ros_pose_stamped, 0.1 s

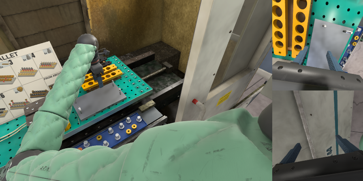R 240 -276 724, 81 8 -58, -57 -10 -81, 110. L 786 256 1035, -1 0 -100, -100 -8 1, 58. Base. Camera 135 370 1568, 64 -32 -70, -49 -87 -4
right_pose: {position: {x: 0.2398, y: -0.2755, z: 0.7243}, orientation: {x: -0.671, y: 0.583, z: -0.314, w: 0.334}}
right_gripper: {position: 0.1100}
left_pose: {position: {x: 0.7859, y: 0.2562, z: 1.0347}, orientation: {x: 0.736, y: -0.677, z: -0.004, w: 0.004}}
left_gripper: {position: 0.0583}
base: {forward: 0.0000, left: 0.0000, turn_left: 0.000}

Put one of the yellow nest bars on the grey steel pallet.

right_pose: {position: {x: 0.2398, y: -0.2756, z: 0.7242}, orientation: {x: -0.671, y: 0.582, z: -0.315, w: 0.334}}
left_pose: {position: {x: 0.8282, y: 0.2346, z: 1.0267}, orientation: {x: 0.736, y: -0.677, z: -0.001, w: 0.002}}
